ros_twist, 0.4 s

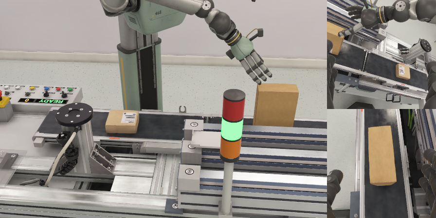R 701 -17 227, 48 48 -73, 71 -71 1, 114, tips 0 -66 145, 23 65 147, 0 65 147, -23 64 147. L 460 107 444, 49 -72 -49, -58 -69 43, 126, tips 0 76 145, 23 -74 147, 0 -74 147, -23 -74 147. Camera 1530 -1092 931, -67 50 -55, 62 79 -3

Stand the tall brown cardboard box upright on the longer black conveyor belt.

right_twist: {linear: {x: -0.034, y: -0.033, z: 0.049}, angular: {x: 0.00, y: 0.00, z: 0.00}}
right_gripper: {position: 0.116}
right_thumb: {thumb_x: 0.000, thumb_y: 0.000, thumb_z: 0.000}
right_index: {index_x: 0.000, index_y: 0.000, index_z: 0.000}
right_middle: {middle_x: 0.000, middle_y: 0.000, middle_z: 0.000}
right_ring: {ring_x: 0.000, ring_y: 0.000, ring_z: 0.000}
left_twist: {linear: {x: 0.001, y: -0.001, z: 0.000}, angular: {x: 0.00, y: 0.00, z: 0.00}}
left_gripper: {position: 0.126}
left_thumb: {thumb_x: 0.000, thumb_y: 0.000, thumb_z: 0.000}
left_index: {index_x: 0.000, index_y: 0.000, index_z: 0.000}
left_middle: {middle_x: 0.000, middle_y: 0.000, middle_z: 0.000}
left_ring: {ring_x: 0.000, ring_y: 0.000, ring_z: 0.000}
